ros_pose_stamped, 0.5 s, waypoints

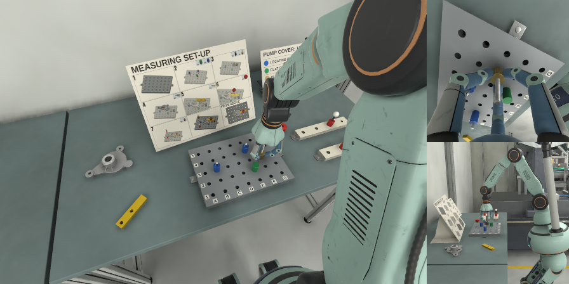R 382 -92 48, 0 1 -100, -100 8 0, 20, tips 0 -18 147, 15 9 146, -15 9 146. Base. Head -18 52. Camera 45 187 624, 59 -19 -79, -31 -95 0
pose: {position: {x: 0.3815, y: -0.0919, z: 0.0478}, orientation: {x: -0.680, y: 0.734, z: 0.002, w: 0.002}}
gripper: {position: 0.0199}
thumb: {thumb_x: 0.0000, thumb_y: -0.0181, thumb_z: 0.1466}
index: {index_x: 0.0153, index_y: 0.0090, index_z: 0.1459}
middle: {middle_x: -0.0155, middle_y: 0.0093, middle_z: 0.1462}
base: {forward: 0.0000, left: 0.0000, turn_left: 0.000}
head: {pan: -0.311, tilt: 0.907}

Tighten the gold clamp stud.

pose: {position: {x: 0.3815, y: -0.0919, z: 0.0493}, orientation: {x: -0.876, y: 0.483, z: 0.002, w: 0.001}}
gripper: {position: 0.0296}
thumb: {thumb_x: 0.0000, thumb_y: -0.0234, thumb_z: 0.1466}
index: {index_x: 0.0192, index_y: 0.0114, index_z: 0.1452}
middle: {middle_x: -0.0199, middle_y: 0.0118, middle_z: 0.1461}
base: {forward: -0.0002, left: 0.0000, turn_left: 0.000}
head: {pan: -0.308, tilt: 0.907}
